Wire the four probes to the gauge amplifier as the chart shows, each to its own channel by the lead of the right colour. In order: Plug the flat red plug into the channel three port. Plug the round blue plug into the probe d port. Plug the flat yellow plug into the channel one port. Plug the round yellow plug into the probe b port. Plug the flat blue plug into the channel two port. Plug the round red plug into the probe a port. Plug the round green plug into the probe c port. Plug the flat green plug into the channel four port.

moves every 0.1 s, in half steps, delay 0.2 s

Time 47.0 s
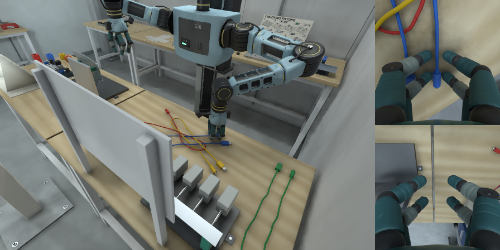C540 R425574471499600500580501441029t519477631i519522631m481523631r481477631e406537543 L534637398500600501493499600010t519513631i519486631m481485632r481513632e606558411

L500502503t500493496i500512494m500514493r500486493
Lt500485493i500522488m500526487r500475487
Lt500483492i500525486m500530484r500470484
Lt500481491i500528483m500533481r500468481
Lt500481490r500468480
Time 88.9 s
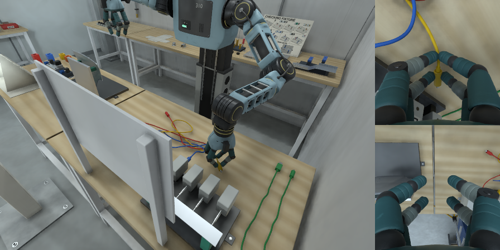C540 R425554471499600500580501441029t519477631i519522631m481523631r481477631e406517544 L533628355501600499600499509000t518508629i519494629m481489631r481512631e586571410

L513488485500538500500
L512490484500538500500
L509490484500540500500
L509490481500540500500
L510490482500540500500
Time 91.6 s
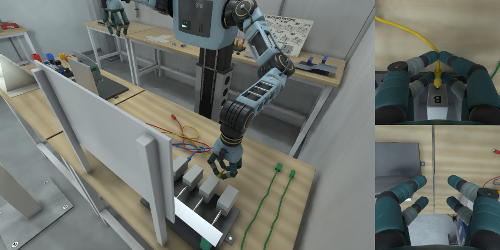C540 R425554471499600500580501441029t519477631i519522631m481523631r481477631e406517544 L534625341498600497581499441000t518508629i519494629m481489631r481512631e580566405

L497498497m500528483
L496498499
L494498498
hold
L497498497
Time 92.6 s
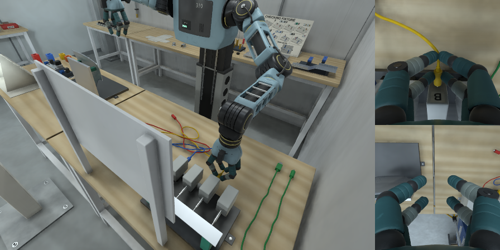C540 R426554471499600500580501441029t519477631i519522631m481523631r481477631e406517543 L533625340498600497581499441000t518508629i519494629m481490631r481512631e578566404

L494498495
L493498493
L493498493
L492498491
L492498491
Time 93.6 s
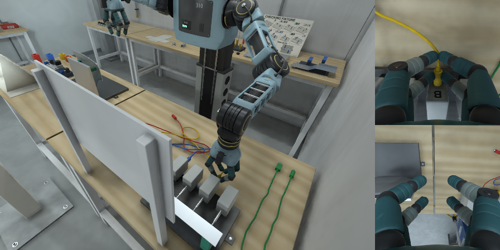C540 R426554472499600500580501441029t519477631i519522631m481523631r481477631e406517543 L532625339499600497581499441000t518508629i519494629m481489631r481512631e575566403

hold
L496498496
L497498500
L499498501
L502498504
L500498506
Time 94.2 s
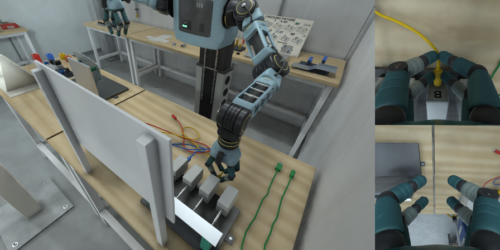C540 R426554471499600500580501441029t519477631i519522631m481523631r481477631e406517543 L532625339499600497581499441000t518508629i519494629m481490631r481512631e576566404

L502498507i500524485
Lr500471484
L502496507
hold
hold
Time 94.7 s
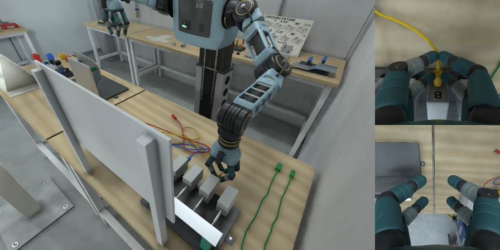C540 R425554471499600500580501440029t519477631i519522631m481523631r481477631e406517544 L532625339498600496581499441000t518508629i519494629m481490631r481512631e577566404

hold
L500498506t500487494i500520488m500525486r500474486
L500498503t500497498i500507496m500511494r500487494
Lt500509501i500491501m500495499r500503499
Lt500514502i500485502m500489501r500509501
L502492504t500515502i500483502m500488501r500510500
L502484504t500508501i500489501
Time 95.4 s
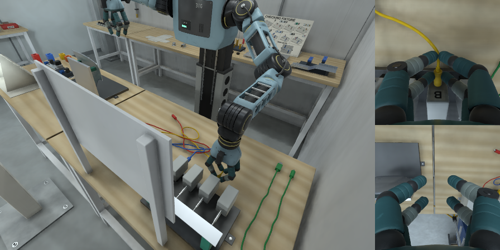C540 R425554471499600500580501441029t519477631i519522631m481523631r481477631e406517544 L532625339498600497581499441005t519512629i519490629m481487630r481514631e577566404

L503470508t500502500i500495500m500496500r500504500
L506462511i500499500r500501500
L506470511
L505482507i500501500
hold
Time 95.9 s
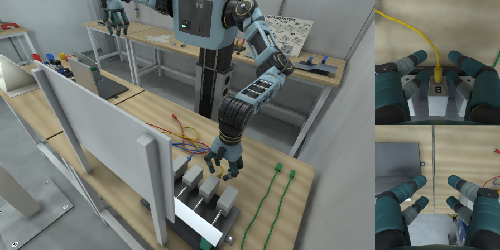C540 R425554471499600500580501441029t519477631i519522631m481523631r481477631e406517544 L533620341498600496581499441029t519522631i519477631m481478631r481523631e580565404

hold
hold
L503496505500508500500
L506492511501516499500
L507486517501528499500
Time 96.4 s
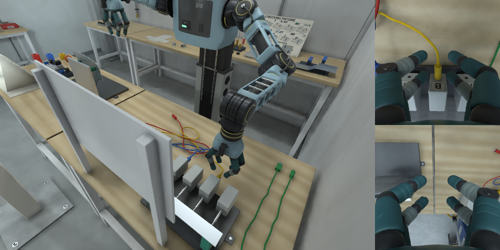C540 R425554471499600500580501441029t519477631i519522631m481523631r481477631e406517544 L533619341498600497581499441028t519522631i519478631m481478631r481523631e580564404

L508482521501538499500
L509480524501544499500e516498503
L509480524503546497500
L506480524503546497500
L507482525503546497500
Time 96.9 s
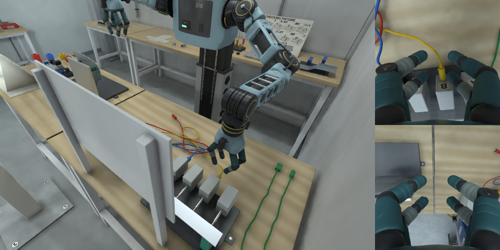C540 R425554471499600500580501441029t519477631i519522631m481523631r481477631e406517544 L535616344499600498561499421028t519522631i519478631m481478631r481523631e584563405

L509484524501546499500
L506488524501548499500
L504490522500548500500
L503494521500546500500
L503494521500546500500
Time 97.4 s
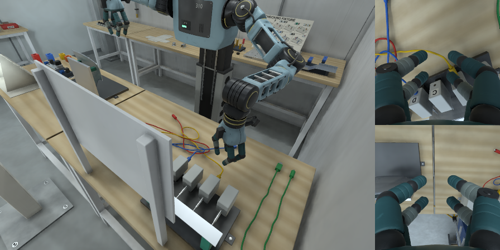C540 R425554471499600500580501441029t519477631i519522631m481523631r481477631e406517544 L536613349500600499533499406028t519522631i519478631m481478631r481522631e588561405

L503496521500546500500
L503496521500546500500
L503498521501546501500
L501496520503546500500
L501496520500546500500
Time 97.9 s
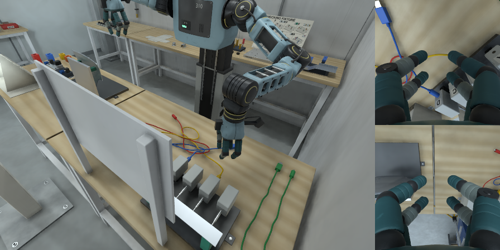C540 R425554471499600500580501441029t519477631i519522631m481523631r481477631e406517544 L537612353499600499495499400028t519522631i519478631m481478631r481522631e592559406

L500496521500546500500
L501498520500546500500
L501498520500546500500
L501496520500546500500
L503496521500546500500
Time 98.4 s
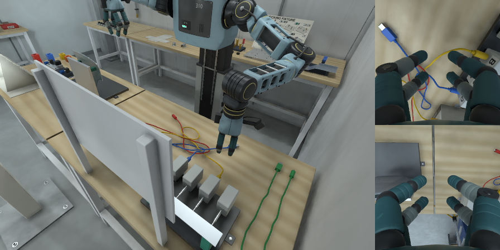C540 R425554471499600500580501441029t519477631i519522631m481523631r481477631e406517543 L537612357499600499461499408028t519522631i519478631m481478631r481522631e595557407

L503496521500546500500
L503496521500546500500
L501496523500546500500
L501496523501546499500
L501496523500548500500
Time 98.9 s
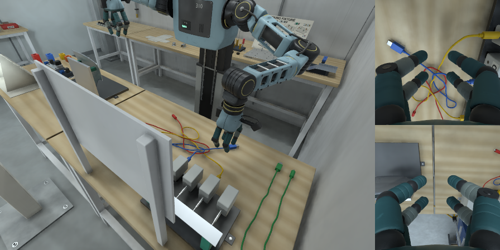C540 R425554471499600500580501441029t519477631i519522631m481523631r481477631e406517543 L537612360499600499434499425028t519522631i519478631m481478631r481522631e598554408

L501496520501546501500
L501498520501546501500
L504500520500546500500
L503500521500546500500
L501500523500546500500
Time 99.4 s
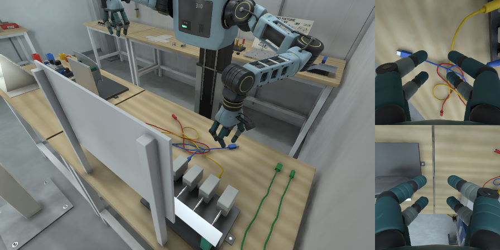C540 R425554471499600500580501441029t519477631i519522631m481523631r481477631e406517543 L537611365499600500410499456028t519522631i519478631m481478631r481522631e600551409

L500500521500546500500
L500504521500546500500
L500504521500546500500
L500506521500546500500
L500504521500546500500
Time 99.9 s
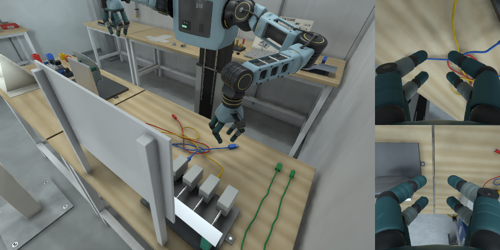C540 R425554471499600500580501441029t519477631i519522631m481523631r481477631e406517543 L537612369499600500401499486028t519522631i519478631m481478631r481522631e602549409

L500506521500548500500
L500504521500546500500
L500506521500546500500
L500506521500546500500
L500506521500546500500
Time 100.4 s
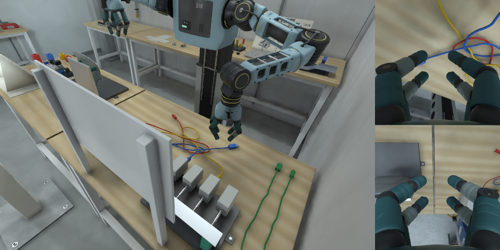C540 R425554471499600500580501441029t519477631i519522631m481523631r481477631e406517543 L537613374499600500403499524028t519522631i519478631m481478631r481522631e604547410

L500506521500546500500
L500506521500546500500
L499506523500546500500
L499506523501546499500
L499508523503546500500
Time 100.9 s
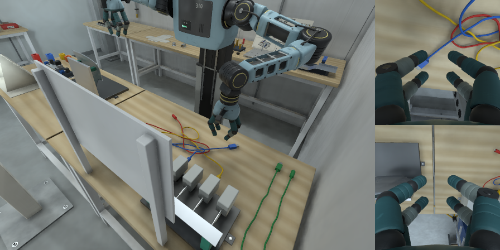C540 R425554471499600500580501441029t519477631i519522631m481523631r481477631e406517543 L537615377499600500416499553028t519522631i519478631m481478631r481522631e605546411

L500508521501546501500
L501506520500546500500
L501506520500548500500
L501508520500548500500
L501510520500546500500
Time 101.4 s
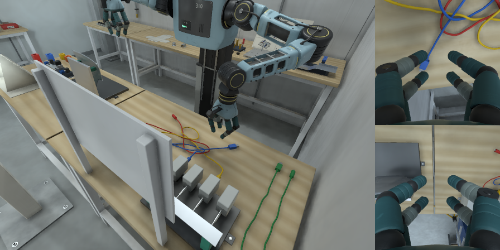C540 R425554471499600500580501441029t519477631i519522631m481523631r481477631e406517543 L536617382500600501439499579028t519522631i519478631m481478631r481522631e606545411

L501514517500546500500
L501516514500546500500
L502520510500546500500
L503522508500542500500
L505522507500538500500
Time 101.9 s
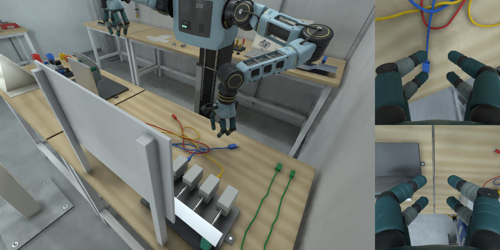C540 R425554471499600500580501441029t519477631i519522631m481523631r481477631e406517543 L537620385501600501474499597028t519522631i519478631m481478631r481522631e606545411

L503520505500530500500
L503516505500522500500
L502510504
hold
hold
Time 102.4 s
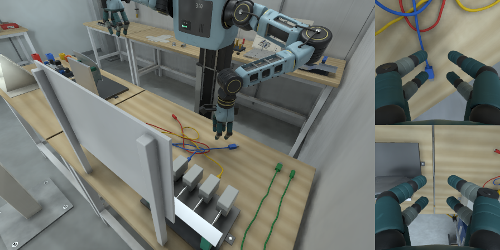C540 R425554471499600500580501441029t519477631i519522631m481523631r481477631e406517543 L537624386501600501495499600028t519522631i519478631m481478631r481522631e606546412

hold
L507506498500496500500
L514512493500490500500
L522522487500482500500
L529530483500476500500
L533534478500472500500
